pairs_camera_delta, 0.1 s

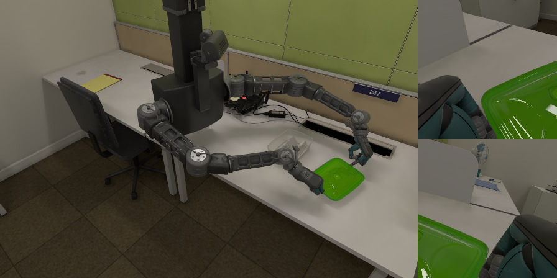R 470 219 1168, 46 67 59, 61 25 -76, 0, tips 21 44 80, 17 50 125, 6 44 74, -10 41 66. L 678 118 1281, -35 81 48, -49 -59 64, 0, tips 21 -44 80, 17 -48 125, 6 -43 75, -10 -40 66. Base. Camera 955, -4 -79 -61

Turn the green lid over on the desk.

R: position x=+3 y=-5 z=+4 rotation rx=+0.3 ry=-0.3 rz=-0.7 thumb thumb_x=+0 thumb_y=+0 thumb_z=+0 index index_x=+0 index_y=+2 index_z=+1 middle middle_x=+0 middle_y=+0 middle_z=+0 ring ring_x=+0 ring_y=+0 ring_z=+0 | L: position x=-5 y=+2 z=-4 rotation rx=-0.3 ry=+0.1 rz=+0.5 thumb thumb_x=+0 thumb_y=+0 thumb_z=+0 index index_x=+0 index_y=-2 index_z=+1 middle middle_x=+0 middle_y=+0 middle_z=+0 ring ring_x=+0 ring_y=+0 ring_z=+0 | base forward=+0 left=+0 turn_left=+0.0
